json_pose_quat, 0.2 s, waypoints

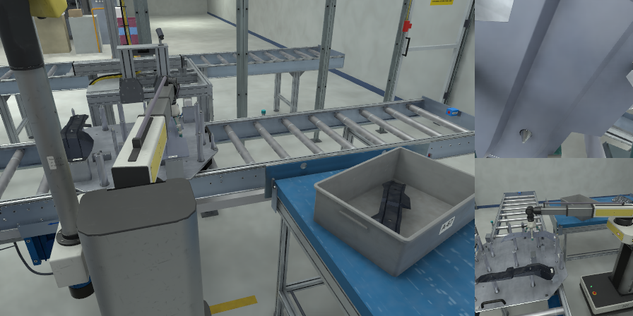R 865 -165 168, 0 7 -100, -7 -99 -7, 142, tips 0 -85 144, 68 41 147, -75 44 142. Camera -822 -36 890, 85 -24 -47, -28 -96 0
{"arm": {"position": [0.865, -0.165, 0.168], "rotation": [0.036, -0.999, 0.037, 0.001], "gripper": 0.142, "thumb": [0.000, -0.085, 0.144], "index": [0.068, 0.041, 0.147], "middle": [-0.075, 0.044, 0.142]}}

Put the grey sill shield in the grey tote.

{"arm": {"position": [0.865, -0.164, 0.173], "rotation": [0.036, -0.999, 0.036, 0.001], "gripper": 0.137, "thumb": [0.000, -0.073, 0.148], "index": [0.064, 0.030, 0.149], "middle": [-0.072, 0.037, 0.145]}}
